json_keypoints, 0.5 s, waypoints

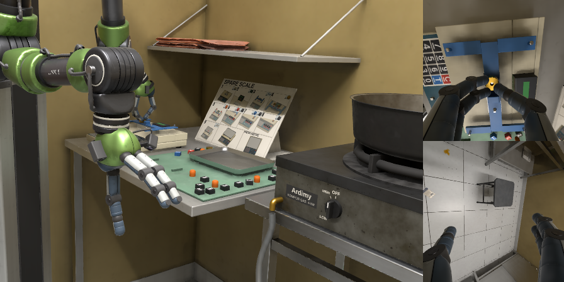R 335 -399 148, 48 -34 -81, 66 -47 58, 126, tips 0 -75 146, 12 74 147, -12 74 147. L 64 727 106, 0 0 -100, 81 59 0, 5, tips 0 9 142, 12 -16 145, -12 -11 146. Base. Camera 498 -1076 423, -8 97 -21, 99 9 5
{"right": {"points": [277.6, -358.3, 245.0, 286.7, -364.3, 104.9, 383.5, -432.8, 190.4], "thumb": [0.0, -74.9, 145.6], "index": [11.5, 73.7, 146.7], "middle": [-11.5, 73.7, 146.7]}, "left": {"points": [64.5, 726.1, 226.5, 74.4, 734.1, 106.5, 53.7, 719.2, 106.5], "thumb": [0.0, 8.8, 141.8], "index": [11.5, -16.1, 145.3], "middle": [-11.5, -11.3, 145.9]}, "base": [0.0, 0.0, 0.000]}

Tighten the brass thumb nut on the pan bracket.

{"right": {"points": [277.9, -357.6, 245.2, 286.9, -363.8, 105.1, 383.7, -432.2, 190.6], "thumb": [0.0, -74.8, 145.6], "index": [11.5, 73.6, 146.8], "middle": [-11.5, 73.6, 146.8]}, "left": {"points": [64.5, 727.6, 224.2, 72.8, 732.9, 104.2, 55.4, 723.1, 104.2], "thumb": [0.0, -11.7, 130.1], "index": [11.5, 3.7, 136.2], "middle": [-11.5, 9.5, 134.9]}, "base": [0.0, -0.1, 0.000]}
